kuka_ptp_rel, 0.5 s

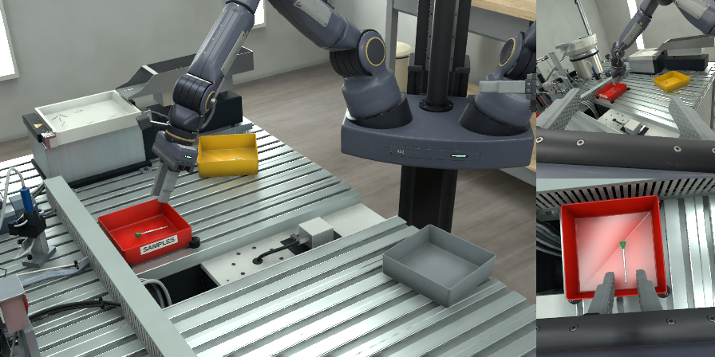R joints 33 36 0 81 139 -31 39, 535 -559 88, 32 -31 -90, -71 -71 0, 26. L joints 9 26 1 100 64 84 33, 449 75 327, -4 -100 -7, -94 6 -34, 110. Torso joints 505. Camera 1655 -39 775, -85 -22 -48, -23 97 -4

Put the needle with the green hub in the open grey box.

R: PTP_REL {A1 -0.03, A2 1.87, A3 0.25, A4 -2.29, A5 0.06, A6 -0.49, A7 -0.13}
